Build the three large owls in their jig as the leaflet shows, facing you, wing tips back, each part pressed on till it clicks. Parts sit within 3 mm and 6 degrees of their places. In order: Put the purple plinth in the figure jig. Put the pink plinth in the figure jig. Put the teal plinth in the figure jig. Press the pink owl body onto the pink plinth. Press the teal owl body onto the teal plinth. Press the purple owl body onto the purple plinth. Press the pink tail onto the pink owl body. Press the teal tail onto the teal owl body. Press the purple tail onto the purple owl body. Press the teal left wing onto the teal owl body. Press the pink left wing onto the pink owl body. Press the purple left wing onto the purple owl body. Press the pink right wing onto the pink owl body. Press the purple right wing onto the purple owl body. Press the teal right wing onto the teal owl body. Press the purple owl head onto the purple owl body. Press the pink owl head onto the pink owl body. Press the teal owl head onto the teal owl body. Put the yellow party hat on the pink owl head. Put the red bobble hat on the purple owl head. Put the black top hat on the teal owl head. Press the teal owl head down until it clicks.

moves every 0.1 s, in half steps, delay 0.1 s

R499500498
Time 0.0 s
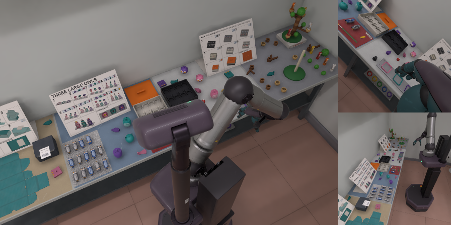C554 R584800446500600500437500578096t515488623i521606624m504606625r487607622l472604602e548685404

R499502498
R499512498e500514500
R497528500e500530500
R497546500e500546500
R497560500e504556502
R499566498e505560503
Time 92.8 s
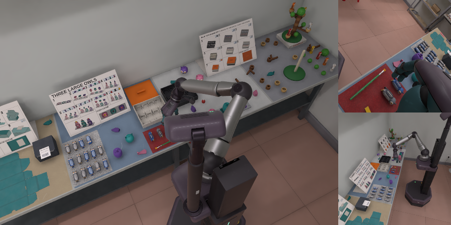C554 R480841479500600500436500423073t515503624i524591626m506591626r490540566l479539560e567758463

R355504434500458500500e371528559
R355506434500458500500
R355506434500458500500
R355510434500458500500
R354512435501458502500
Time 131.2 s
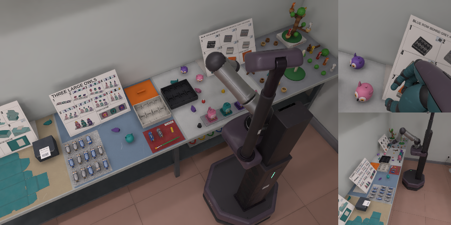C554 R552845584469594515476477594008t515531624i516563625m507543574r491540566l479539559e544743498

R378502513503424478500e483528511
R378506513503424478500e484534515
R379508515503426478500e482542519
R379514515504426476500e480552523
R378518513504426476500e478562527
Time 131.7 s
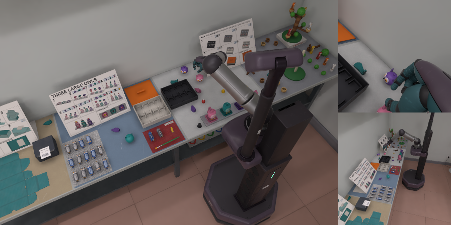C554 R524847587481598503425484564008t515531624i516563625m507543574r491540566l479539559e540751500

R376526511505426478500e479572532
R381536511504428479500e481586538
R389550509502434480500
R404562508502442483500
R430568505503458488500
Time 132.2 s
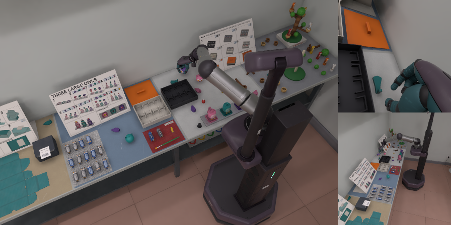C554 R503854589496600499403496524008t515531624i516563625m507543574r491540566l479539559e536764506

R457564504502472493500
R480544501
hold
R499506498
hold
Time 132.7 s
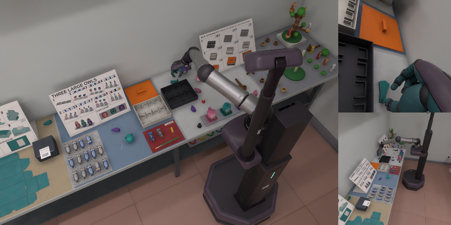C554 R495864590500600500400500508008t515531624i516563625m507543574r491540566l479539559e536777511

hold
hold
R504498502500490500500
R505498503500478500500
R506498508500466500500
R506498508500460500500
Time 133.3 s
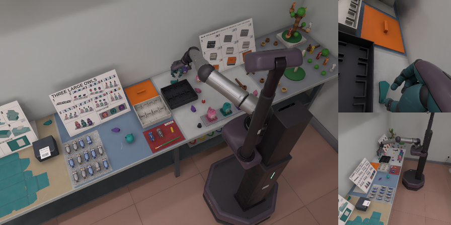C554 R495864590500600500400500504008t515531624i516563625m507543574r491540566l479539559e537778513

R508498507500460500500
R508498504500468500500
R507498502500478503500
hold
hold
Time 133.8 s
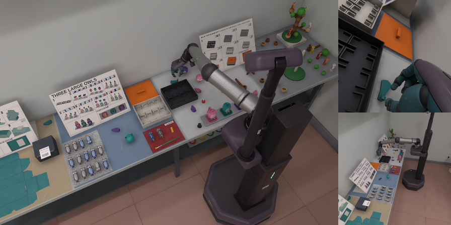C554 R496864591501600500402501479008t515531624i516563625m507543574r491540566l479539559e542784520

R502498499500500500500
hold
hold
hold
R502514499
R500530497
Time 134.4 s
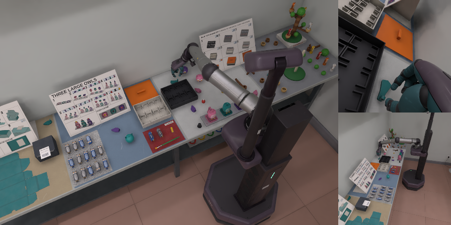C554 R496864592500600500402500478008t515531624i516563625m507543574r491540566l479539559e543785520

R500538497
R502532499
R502526499
R504524499
R502522499
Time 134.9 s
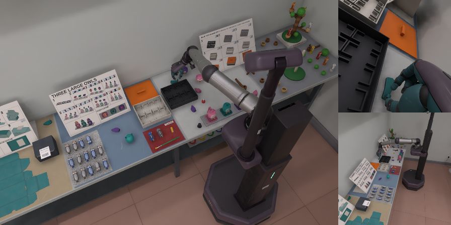C554 R496871591500600500402500478008t515531624i516563625m507543574r491540566l479539559e543789521

R503520500
R502514499
hold
hold
hold
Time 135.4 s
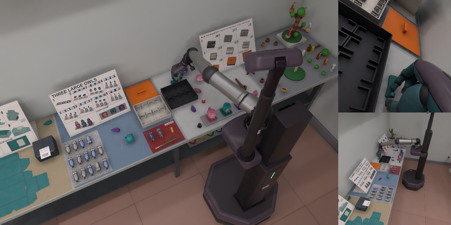C554 R496874591500600500402500478008t515531624i516563625m507543574r491540566l479539559e544791522

Rt500504500i500496500
hold
Rt500504500i500496500
Rt500504500i500496500
Ri500496500
Rt500504500i501496500
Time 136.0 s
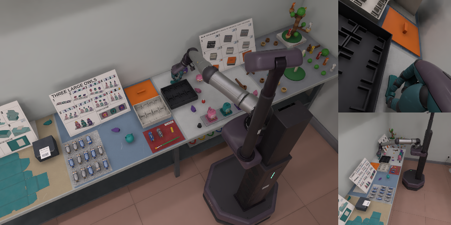C554 R496874591500600500402500478000t515536624i516558625m507543574r491540566l479539559e544791522

Rt500504500i501495500
Rt500501500i500499500
Rt500504498i500495498r499500499
Rt501510496i502490495m500500497r500500497l500501498
Rt502514495i503486494l501500497
